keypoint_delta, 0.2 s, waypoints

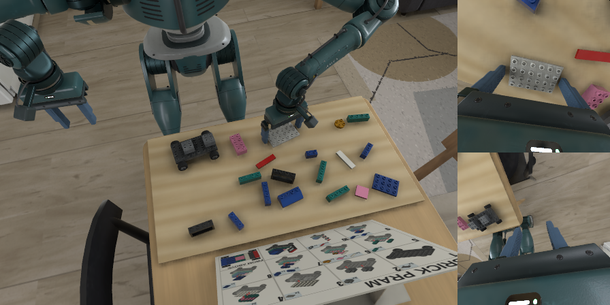R -368 511 393, 0 100 0, -99 0 -16, 50. L 131 729 497, 0 100 0, -89 0 -45, 110. Base. Camera 752, -4 86 50, 100 4 0

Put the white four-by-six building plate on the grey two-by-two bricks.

R500500500 L500501500500500499500500499 B500500500
